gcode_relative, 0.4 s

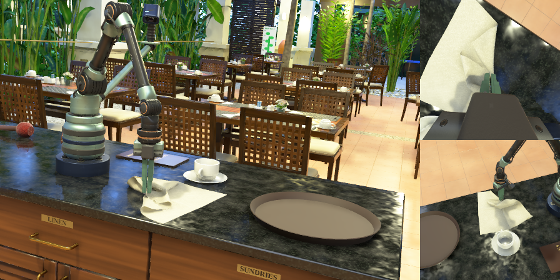R 324 -146 37, 2 -1 -100, -92 -39 -1, 2. Camera 968 -1354 492, -35 91 -21, 92 37 8

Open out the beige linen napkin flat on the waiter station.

G91 G1 X-4.4 Y-2.3 Z9.8 A0.0 B0.0 C0.0 S5.7
